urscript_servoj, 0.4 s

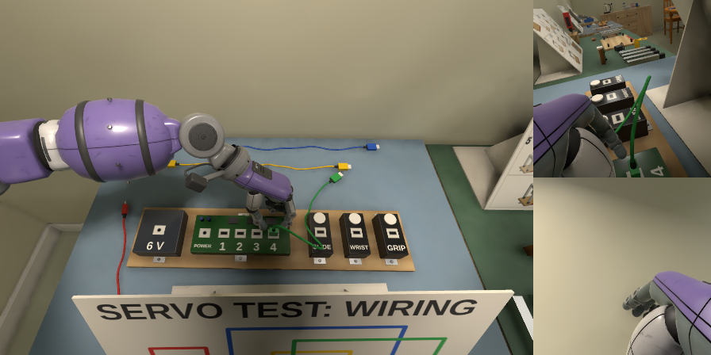R joints 83 41 29 95 67 -88 8, 504 -416 1408, 71 52 -48, 63 -15 76, 96, tips 15 -12 123, 21 106 124, 4 106 125, -13 107 122. L joints 86 39 -94 108 105 -48 -28, 306 -14 880, -40 -8 -91, -4 100 -7, 14, tips 15 -26 124, 16 -68 125, 6 -43 70, -10 -40 64. Torso joints 467. Base. Head 0 59. Camera 137 0 1339, 52 0 -86, 0 -100 0
servoj([1.4567, 0.7126, 0.5025, 1.6641, 1.1638, -1.5282, 0.1384]) # right
rq_move(0) # right
set_thumb([0.015, -0.012, 0.123]) # right
set_index([0.021, 0.106, 0.124]) # right
set_middle([0.004, 0.106, 0.125]) # right
set_ring([-0.013, 0.107, 0.122]) # right
servoj([1.4932, 0.6723, -1.6344, 1.8844, 1.8263, -0.8307, -0.4813]) # left
rq_move(218) # left
set_thumb([0.015, -0.026, 0.124]) # left
set_index([0.016, -0.068, 0.125]) # left
set_middle([0.006, -0.043, 0.070]) # left
set_ring([-0.010, -0.040, 0.064]) # left
set_torso([0.467])
set_base([0.000, 0.000, 0.0000])
set_head([0.0006, 1.0280])

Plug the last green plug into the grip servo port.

servoj([1.4519, 0.7108, 0.5044, 1.6652, 1.1634, -1.5278, 0.1368]) # right
servoj([1.5608, 0.6649, -1.6103, 1.8679, 1.8899, -0.8857, -0.4710]) # left
rq_move(220) # left
set_index([0.015, -0.066, 0.125]) # left
set_middle([0.006, -0.043, 0.073]) # left
set_ring([-0.010, -0.040, 0.066]) # left
